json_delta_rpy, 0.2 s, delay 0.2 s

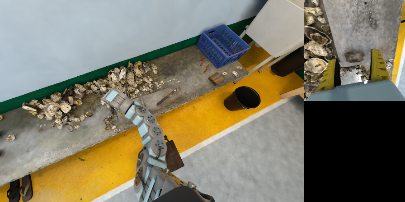R 612 113 75, -1 0 -100, -100 -9 1, 82. Base. Camera 271 -23 903, 33 -15 -93, -41 -91 0

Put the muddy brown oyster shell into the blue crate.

{"arm": {"position": {"x": 0.0, "y": 1.0, "z": -8.8}}}
